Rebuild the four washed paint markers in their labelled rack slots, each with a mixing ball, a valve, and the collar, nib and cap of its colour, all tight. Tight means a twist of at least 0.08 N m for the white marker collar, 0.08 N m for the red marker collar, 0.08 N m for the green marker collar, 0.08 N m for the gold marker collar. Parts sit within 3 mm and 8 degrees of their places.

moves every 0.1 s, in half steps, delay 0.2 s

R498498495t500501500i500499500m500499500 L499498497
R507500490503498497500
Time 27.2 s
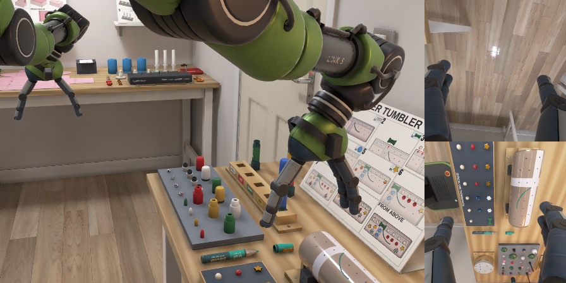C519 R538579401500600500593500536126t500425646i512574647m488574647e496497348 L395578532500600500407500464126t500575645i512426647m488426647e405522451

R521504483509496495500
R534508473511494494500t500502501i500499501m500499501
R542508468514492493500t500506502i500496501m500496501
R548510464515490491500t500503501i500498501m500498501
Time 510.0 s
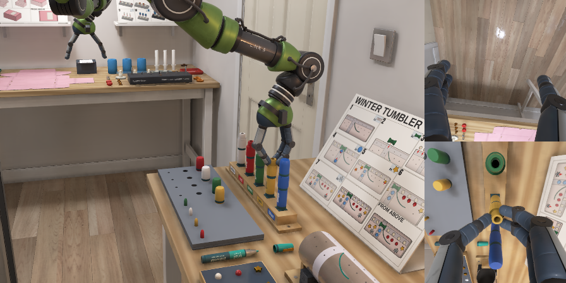C519 R539598504501600499594500533008t500488645i512514647m488513647e480503491 L372568715500600500406500465126t500575645i512426647m488426647e382511635

R494502498502548501500
R494502498502548501500
R494502498502548501500
R496502498502548501500
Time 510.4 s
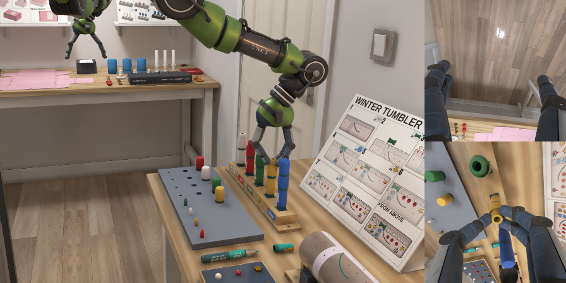C519 R539598504500600499600500505008t500488645i512514647m488513647e481503489 L372568715500600500406500465126t500575645i512426647m488426647e382511635

R496502498502548501500
R496502498502548501500
R496502498502548501500
R496502500502548501500
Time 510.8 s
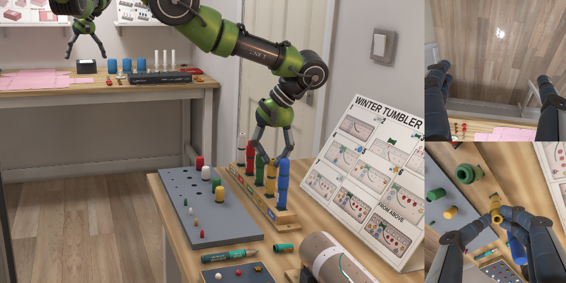C519 R539598504500600499597500476008t500488645i512514647m488513647e479506486 L372568715500600500406500465126t500575645i512426647m488426647e382511635

R496504500502548501500
R496502500503548499500
R496502498503546499500
R498502499503540499500
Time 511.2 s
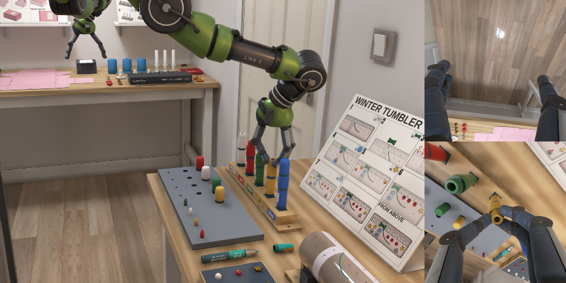C519 R539598504500600499587500450008t500488645i512514647m488513647e475509484 L372568715500600500406500465126t500575645i512426647m488426647e382511635

R498502499502530501500
R498502499502518501500
hold
hold
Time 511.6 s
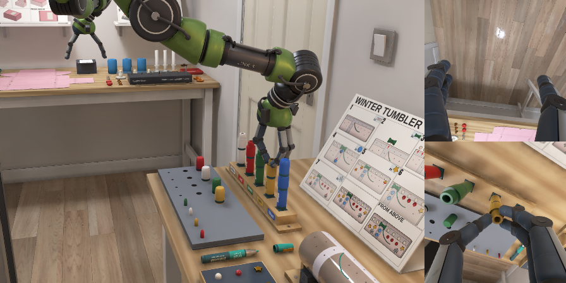C519 R538598504500600499572499430008t500488645i512514647m488513647e470513482 L372568715500600500406500465126t500575645i512426647m488426647e382511635

hold
R498502499503508499500
R497502501503518499500
R497502501503530499500
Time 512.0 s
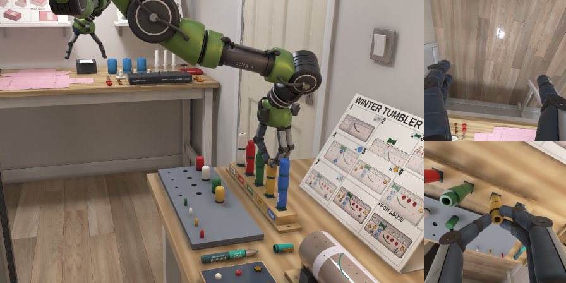C519 R538598504499600499569499428008t500488645i512514647m488513647e470513481 L372568715500600500406500465126t500575645i512426647m488426647e382511635

R497502501502538501500
R498502499502542501500
R500502500503544499500
R500502500503546499500
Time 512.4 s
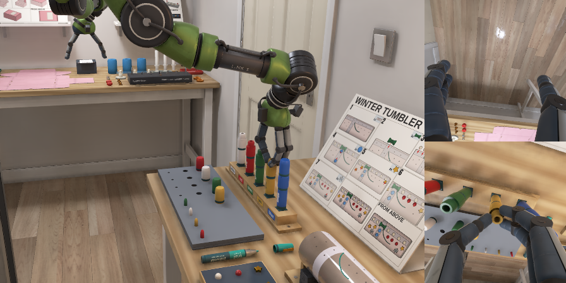C519 R538598504499600499555499417008t500488645i512514647m488513647e467515481 L372568715500600500406500465126t500575645i512426647m488426647e382511635

R500502500503546499500
R501502498503546499500
R500502500503546499500
R500502500503546499500
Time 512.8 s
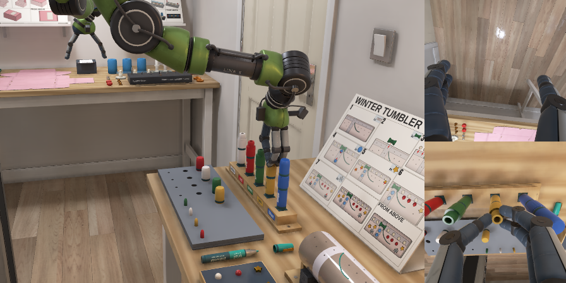C519 R538598504499600499531499405008t500488645i512514647m488513647e462518480 L372568715500600500406500465126t500575645i512426647m488426647e382511635

R500504500503546499500
R500504500503546499500
R498504499503546499500
R498504499503546499500
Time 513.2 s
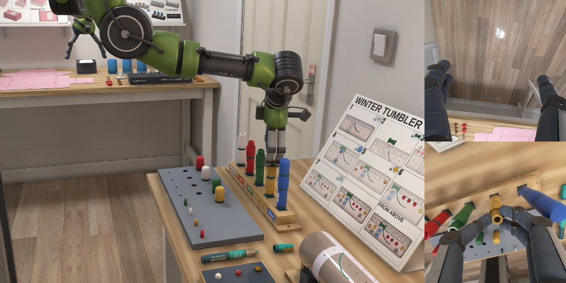C519 R539598504499600499504499400008t500488645i512514647m488513647e457521479 L372568715500600500406500465126t500575645i512426647m488426647e382511635

R501502498503546497500
R501502498502546496500
R501502498501546498500
R501504498501546498500
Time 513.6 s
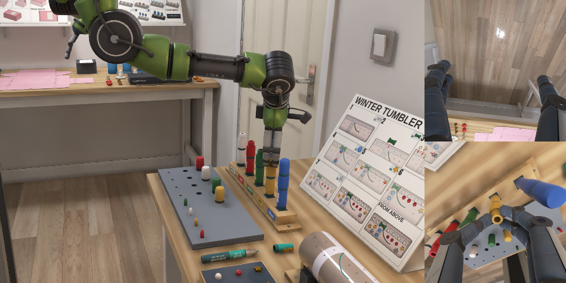C519 R539598504499600500476499403008t500488645i512514647m488513647e452523478 L372568715500600500406500465126t500575645i512426647m488426647e382511635

R501504498503546499500
R501504498502546496500
R499502497502546496500
R501502498502546496500
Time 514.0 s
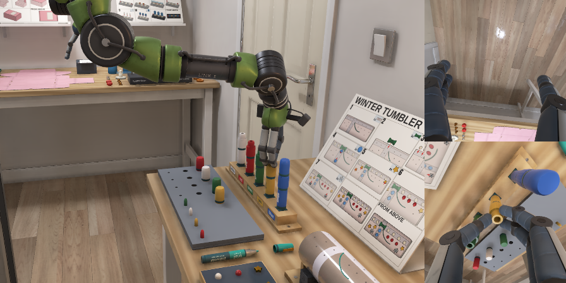C519 R539598505499600500451499413008t500488645i512514647m488513647e448525479 L372568715500600500406500465126t500575645i512426647m488426647e382511635

R501504498501546498500
R501504498501546498500
R502502496501546498500
R502502496502546496500
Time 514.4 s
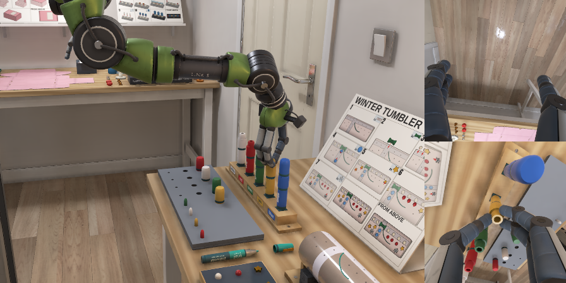C519 R539598505499600500429499430008t500488645i512514647m488513647e444526479 L372568715500600500406500465126t500575645i512426647m488426647e382511635

R501502498502546496500
R501502498501540498500
R501502498499530497500
R502502496499518497500
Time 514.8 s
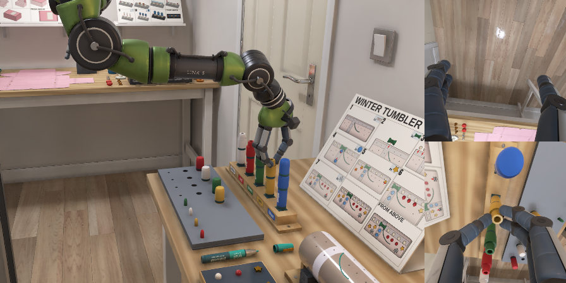C519 R539598505499600501412500452008t500488645i512514647m488513647e441527479 L372568715500600500406500465126t500575645i512426647m488426647e382511635

hold
hold
hold
Rt500514493
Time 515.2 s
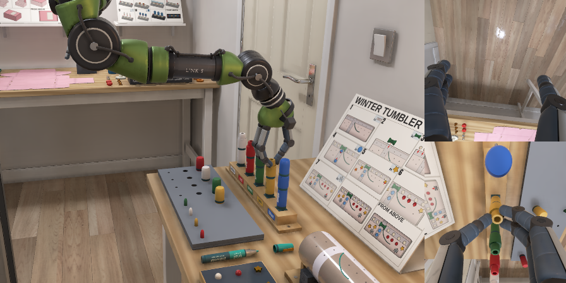C519 R539598505499600500408499462008t500488645i512514647m488513647e440527480 L372568715500600500406500465126t500575645i512426647m488426647e382511635

R499502497t500508496i500492497m500492497
Rt500497499i500502499m500502499
Rt500489501i500508500m500509500
Rt500488501i500509500m500511500
Rt500489501i500509500
Rt500495500i500504500m500504500
Rt500499500i500501500
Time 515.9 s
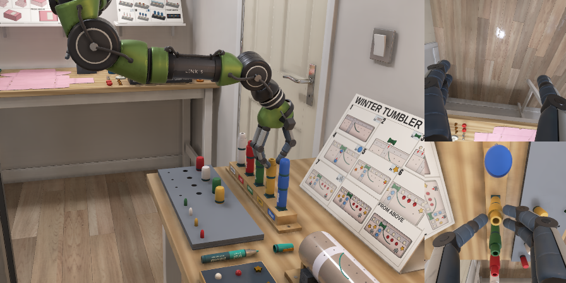C519 R539599504500600500408500462025t500478645i512521647m488521647e440527480 L372568715500600500406500465126t500575645i512426647m488426647e382511635

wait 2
R497498497500498500500
R497498497500484500500
R496498498500468500500
R499498497502444501500
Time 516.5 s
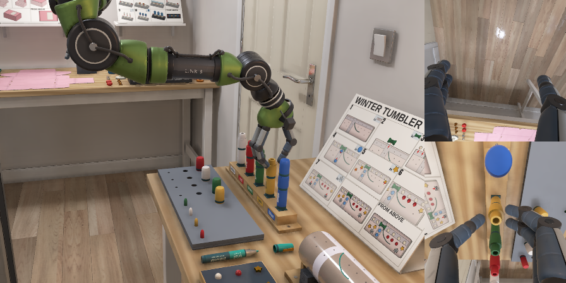C519 R539599504500600500408500461030t500476645i512523646m488523647e440527480 L372568715500600500406500465126t500575645i512426647m488426647e382511635

R499500497502428501500
R501498498502416501500
R501498498501412498500
R501500498501410498500
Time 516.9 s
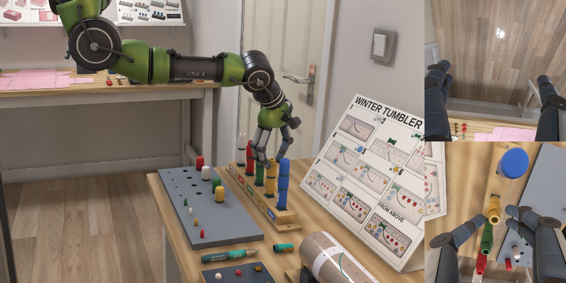C519 R539599504499600500422500438030t500476645i512523646m488523647e442527479 L372568715500600500406500465126t500575645i512426647m488426647e382511635

R499500497502410501500
R499500497502410501500
R499498497502410501500
R501498498502410501500
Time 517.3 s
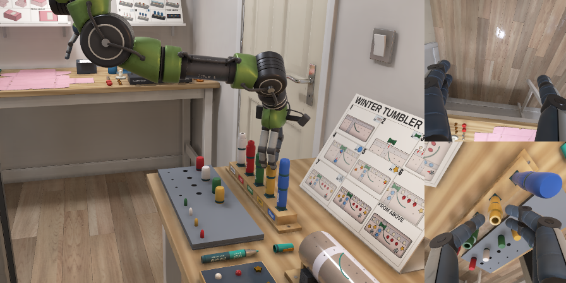C519 R539599504500600500465500407030t500476645i512523646m488523647e449525478 L372568715500600500406500465126t500575645i512426647m488426647e382511635

R501498498500410500500
R499498497500410500500
R497498497500410500500
R497498497499410502500
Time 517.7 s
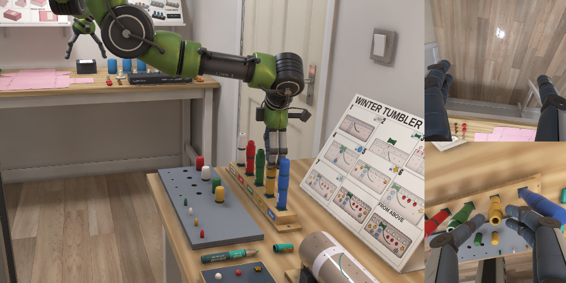C519 R539599504500600500518500402030t500476645i512523646m488523647e459520479 L372568715500600500406500465126t500575645i512426647m488426647e382511635

R498498499499410502500
R498498499499410502500
R499498497501410503500
R499498497501410503500
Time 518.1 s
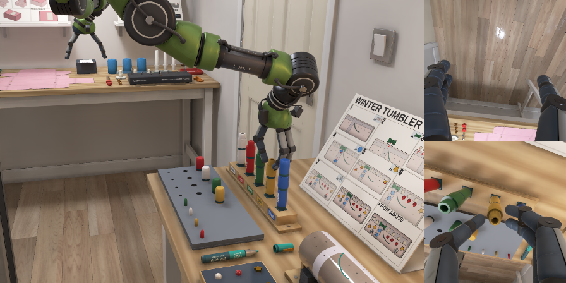C519 R539599504500600499566500425030t500476645i512523646m488523647e470513481 L372568715500600500406500465126t500575645i512426647m488426647e382511635

R499496497500410500500
R496496498500412500500
R496496498500412500500
R496498498500410500500
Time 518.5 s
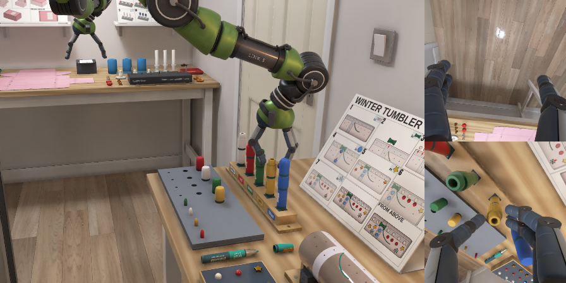C519 R539599504500600500595500470030t500476645i512523646m488523647e479505485 L372568715500600500406500465126t500575645i512426647m488426647e382511635

R496498498500410500500
R496498498500410500500
R496496498498410499500
R496498498498410499500
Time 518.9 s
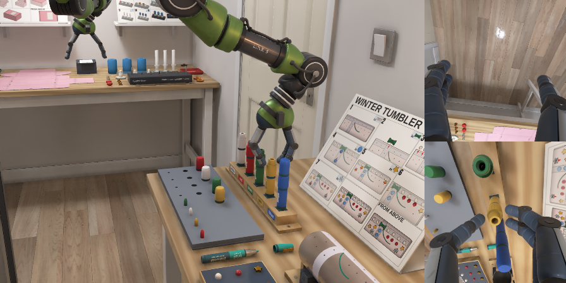C519 R539599504500600500597500523030t500476645i512523646m488523647e482501490 L372568715500600500406500465126t500575645i512426647m488426647e382511635

R496498498498410499500
R496498498500412500500
R496498498500412500500
R497498497500412500500
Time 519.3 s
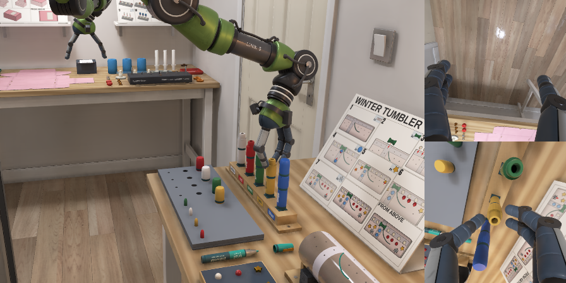C519 R539599504500600500571500570030t500476645i512523646m488523647e477506493 L372568715500600500406500465126t500575645i512426647m488426647e382511635

R497498497498410499500
R498498495498410499500
R497498497498410499500
R499498497500410500500
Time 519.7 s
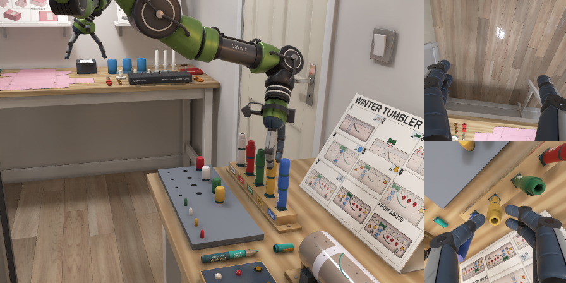C519 R539599505500600500525500597030t500476645i512523646m488523647e467513493 L372568715500600500406500465126t500575645i512426647m488426647e382511635

R497500497500410500500
R497500497501410498500
R497500497501410498500
R499498497501410498500
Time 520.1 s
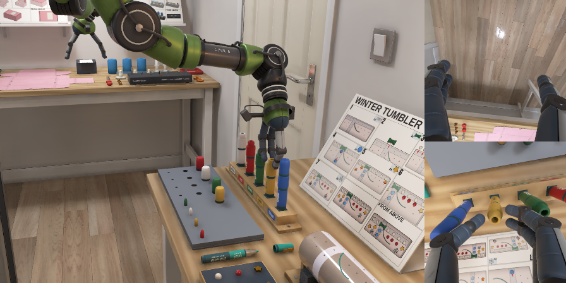C519 R539599505500600500471500596030t500476645i512523646m488523647e457520491 L372568715500600500406500465126t500575645i512426647m488426647e382511635

R499498497501412498500
R499500497501412498500
R499500497501412498500
R500500496501410498500
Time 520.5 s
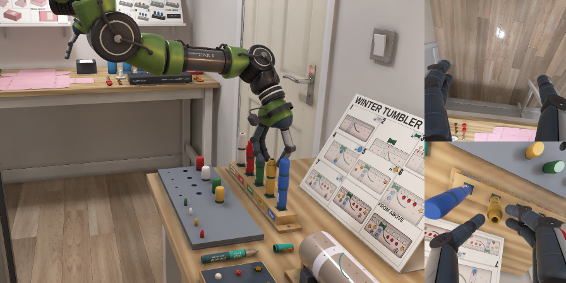C519 R539599505500600500426500567030t500476645i512523646m488523647e447524486 L372568715500600500406500465126t500575645i512426647m488426647e382511635

R500498496501412498500
R500498496501426498500
R500500496501442498500t500504500i500496500m500496500
R502498496501466498500t500503499i500497499m500497499
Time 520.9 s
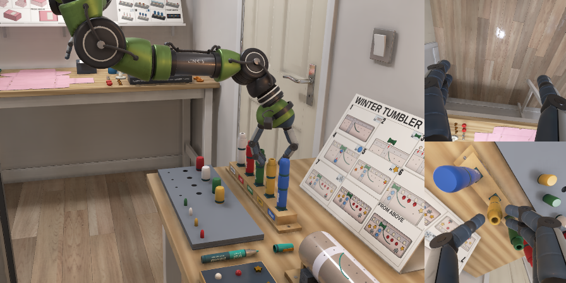C519 R539599505500600500402500520030t500476645i512523646m488523647e441527482 L372568715500600500406500465126t500575645i512426647m488426647e382511635

R502500496500484500500t500502500i500497500m500497500
R501500498t500504499i500497499m500496499
Rt500509497i500493498m500493498
Rt500501500i500499500m500499500
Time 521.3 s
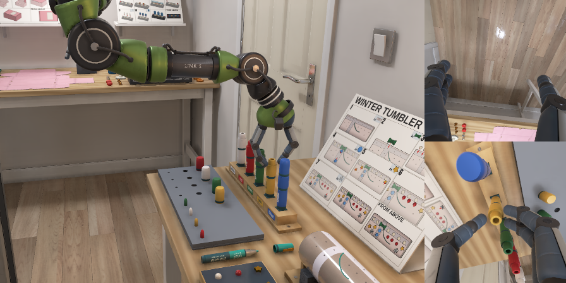C519 R539599504500600500400500494024t500479645i512520646m488520646e439527481 L372568715500600500406500465126t500575645i512426647m488426647e382511635

Rt500498501i500501501m500502501
hold
Rt500501501i500498501m500498501
R501500498t500503500i500496500m500495500
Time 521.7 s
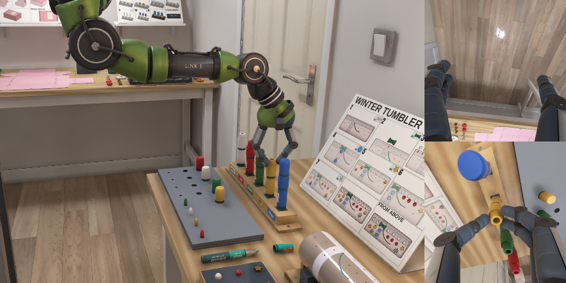C519 R539599505500600500400500494018t500482644i512517646m488517646e440527481 L372568715500600500406500465126t500575645i512426647m488426647e382511635

Rt500504500
Rt500504500i500495500m500495500
Rt500504500i500496500m500495500
Rt500504500i500496500m500495500
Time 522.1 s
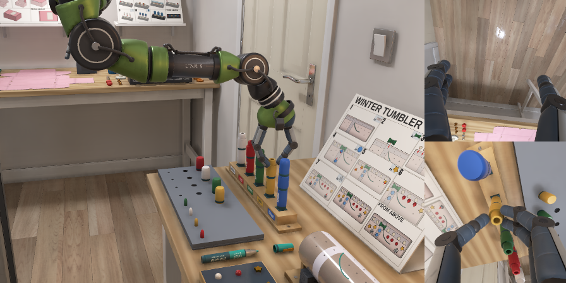C519 R539599505500600500400500494015t500483645i512516646m488515647e440527481 L372568715500600500406500465126t500575645i512426647m488426647e382511635

Rt500504499i500497499m500497499
Rt500505498i500497498m500496498
Rt500508497i500494498m500493497
Rt500508497i500493498
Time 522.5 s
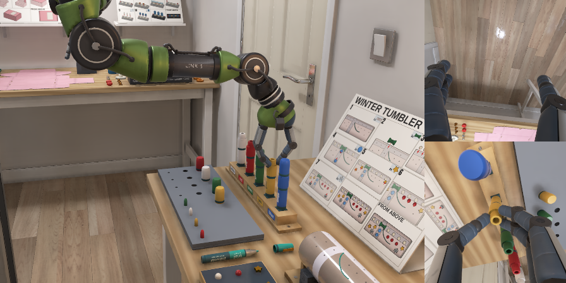C519 R539599505500600500400500494011t500485646i512513647m488513647e440527481 L372568715500600500406500465126t500575645i512426647m488426647e382511635

Rt500509497i500492498m500491497
Ri500492497
R499498497501504498500t500510496i500491497m500490496
R499498497501510498500
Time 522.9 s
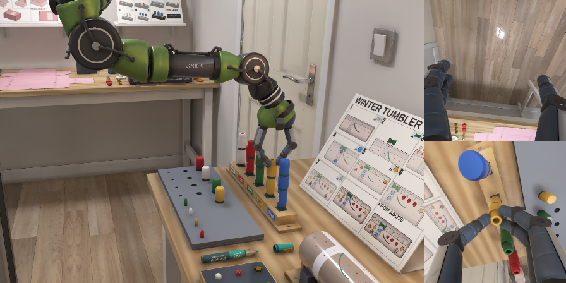C519 R539599505500600500400500494010t500486645i512513647m488513647e440527481 L372568715500600500406500465126t500575645i512426647m488426647e382511635

R499498497501522498500t500511495i500490496m500489495
R499498497500532500500
R500498496500540500500t500513495i500488496m500487495
R500498496500544500500
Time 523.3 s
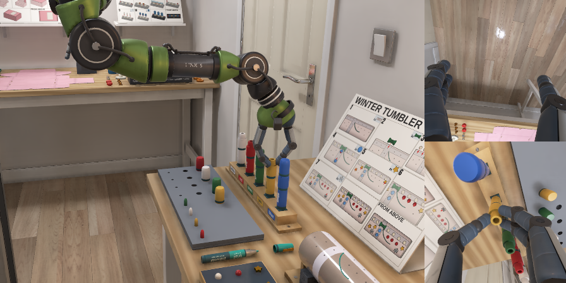C519 R539599505500600500400500502010t500486645i512513647m488513647e440527481 L372568715500600500406500465126t500575645i512426647m488426647e382511635

R498498495501546498500t500514494i500487495m500486494
R497498497501546498500
R497500497499546497500t500516493i500486494m500484493
R499500497498544499500
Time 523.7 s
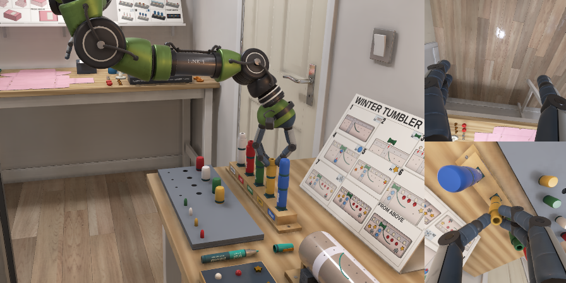C519 R539599504500600501404500528009t500487645i512513647m488513647e441527483 L372568715500600500406500465126t500575645i512426647m488426647e382511635

R499500497498544499500t500517492i500484493m500483492
R499500497500544500500
R499500497500546500500t500518491i500483492m500482492
R499500497500546500500
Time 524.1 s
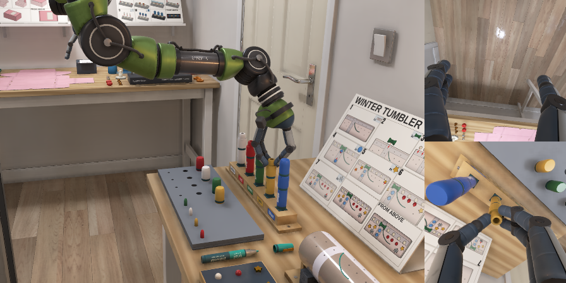C519 R539599504500600500415500552009t500487645i512513647m488513647e444526484 L372568715500600500406500465126t500575645i512426647m488426647e382511635

R499500497498546499500t500520490i500482492m500480491
R497500497498544499500
R499500497498544499500
R500500496498546499500
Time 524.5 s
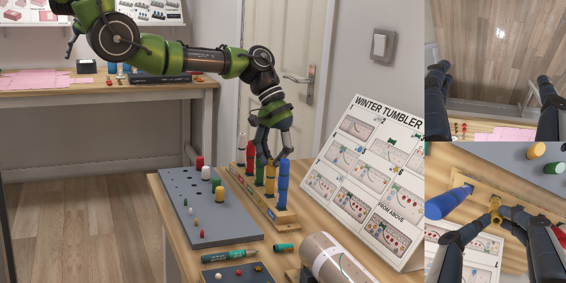C519 R539599504500600500432500574009t500487645i512513647m488513647e448524487 L372568715500600500406500465126t500575645i512426647m488426647e382511635

R500500496498546499500
R499500497498546499500
R499500497498546499500
R499500497498546499500
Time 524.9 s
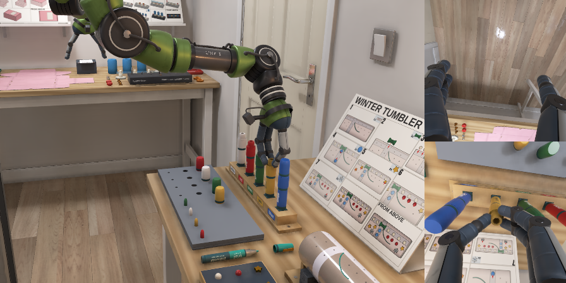C519 R539599504500600500455500589009t500487645i512512647m488513647e452522489 L372568715500600500406500465126t500575645i512426647m488426647e382511635

R497500497500542500500
R497500497500534500500
R499500497500524500500
Rt500519491m500478490
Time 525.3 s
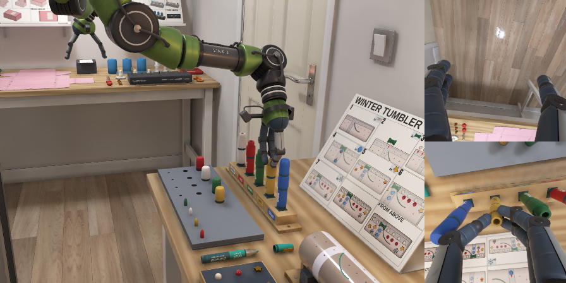C519 R539599504500600500479500598009t500487645i512512647m488514647e457519491 L372568715500600500406500465126t500575645i512426647m488426647e382511635

R499500497498506499500
hold
hold
Ri500486493
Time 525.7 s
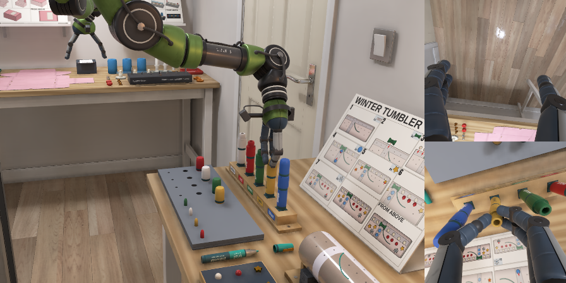C519 R539599504500600500486500599008t500487645i512510646m488514647e459518491 L372568715500600500406500465126t500575645i512426647m488426647e382511635

hold
hold
R500500496498508499500
R500500496498518499500
R499500497500526500500i500488494m500477489
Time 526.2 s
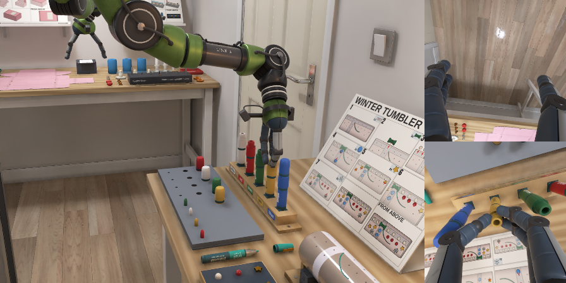C519 R539599504500600500487500599008t500487645i512510646m488514647e459518491 L372568715500600500406500465126t500575645i512426647m488426647e382511635

R497500497500530500500
R497500497500530500500
R497500497498528499500i500491496m500476488
R499500497497520501500
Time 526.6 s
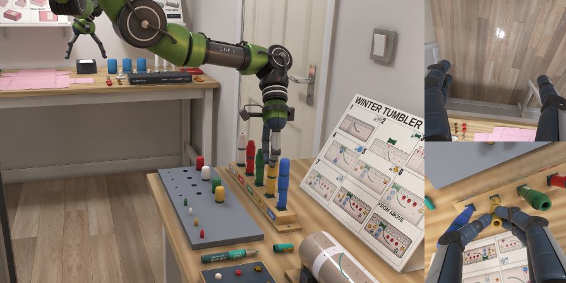C519 R539599504500600500499500600006t500488644i512507645m488514647e461517492 L372568715500600500406500465126t500575645i512426647m488426647e382511635

Rt500516493i500495498m500476489
Rm500477490
R500502496500502500500t500515493
Rt500514494i500499500
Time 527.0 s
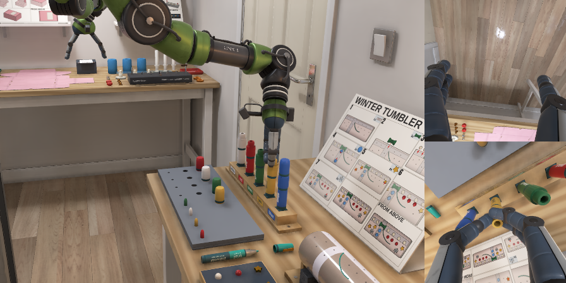C519 R539599504500600500512500599002t500489644i512499641m488516648e464515493 L372568715500600500406500465126t500575645i512426647m488426647e382511635

Rm500478491
Rt500511496i500500501m500482493
Rt500504499i500500499m500493498
Rt500499500m500501500
R499502497t500498500i500502500m500502500
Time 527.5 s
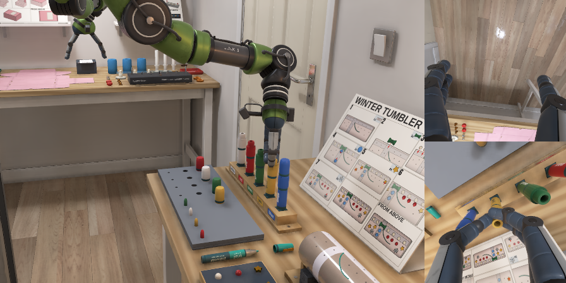C519 R539599504500600500512500599002t500488645i512499642m488516648e464516492 L372568715500600500406500465126t500575645i512426647m488426647e382511635

Rt500497499i500504500m500504500
Rt500496500i500505501m500505500
Rt500493500i500513503m500507500
Ri500517505
Ri500519505m500503499
